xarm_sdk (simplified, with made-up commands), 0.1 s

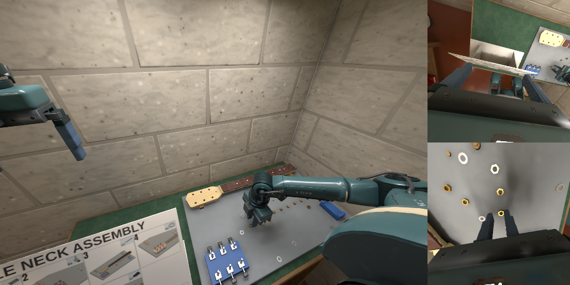R 349 -294 49, 1 1 -100, -100 1 -1, 23. L 414 184 448, 0 0 -100, 0 -100 0, 110. Base. Head -22 32. Camera 112 -33 610, 79 -32 -53, -37 -93 0
right.set_servo_cartesian([348.8, -293.9, 48.7, -179.6, 0.8, -90.8])
right.set_gripper_position(181)
left.set_servo_cartesian([413.7, 183.9, 448.2, -180.0, 0.0, 0.0])
left.set_gripper_position(850)
base.move(0.0, 0.0, 0.0)
head.move(-22.0, 32.1)

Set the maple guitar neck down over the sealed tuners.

right.set_servo_cartesian([377.0, -309.6, 76.7, -179.7, 0.8, -90.8])
right.set_gripper_position(490)
left.set_servo_cartesian([413.9, 183.8, 448.4, -180.0, 0.0, 0.0])
base.move(0.0, 0.1, 0.0)
